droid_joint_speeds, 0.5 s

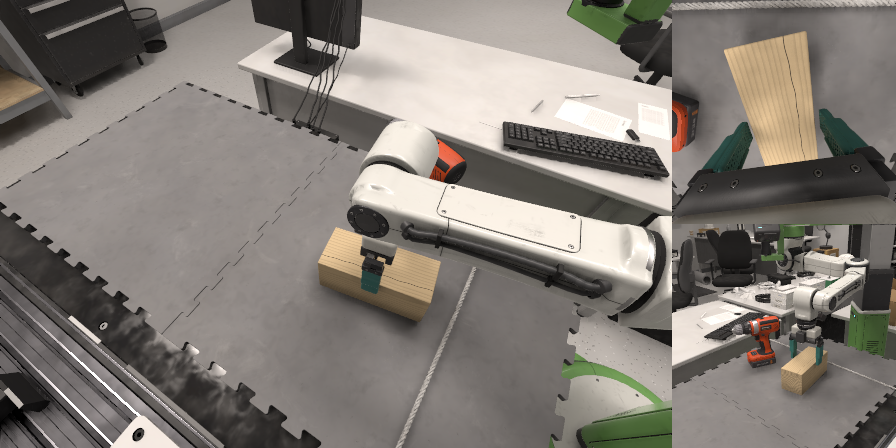R joints -138 88 96 88 -88 -84 -4, 309 509 93, 0 0 -100, -81 59 0, 94. Torso joints 395. Camera 49 649 574, 59 -14 -80, -24 -97 0

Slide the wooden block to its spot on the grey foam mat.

[0.01, -0.04, 0.02, -0.01, 0.04, 0.02, 0.00, 0.00, 0.000]
